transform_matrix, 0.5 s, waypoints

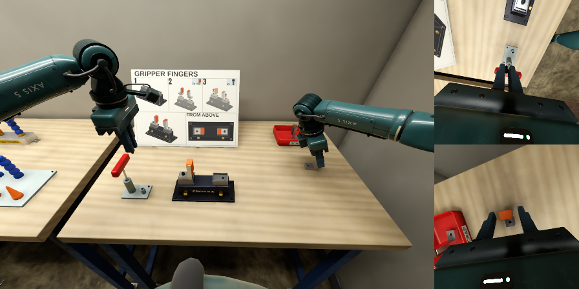R 509 -414 50, -11 -43 -90, -97 26 -1, 48. L 496 165 177, 0 0 -100, -99 16 0, 9. Base. Head -8 39. Camera 114 -11 470, 77 -10 -63, -13 -99 0
right matrix: -0.232 -0.967 -0.108 0.509 -0.865 0.256 -0.432 -0.414 0.445 -0.006 -0.895 0.050; gripper: 0.048
left matrix: -0.157 -0.988 0.004 0.496 -0.988 0.157 0.002 0.165 -0.003 -0.004 -1.000 0.177; gripper: 0.009
base: 0.000 0.000 0.000
head: -0.132 0.681

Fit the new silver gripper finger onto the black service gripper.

right matrix: -0.232 -0.967 -0.108 0.507 -0.865 0.256 -0.431 -0.419 0.444 -0.007 -0.896 0.039
left matrix: -0.156 -0.988 0.008 0.496 -0.988 0.156 -0.002 0.165 0.001 -0.008 -1.000 0.177; gripper: 0.000
base: -0.001 0.000 0.000
head: -0.134 0.679
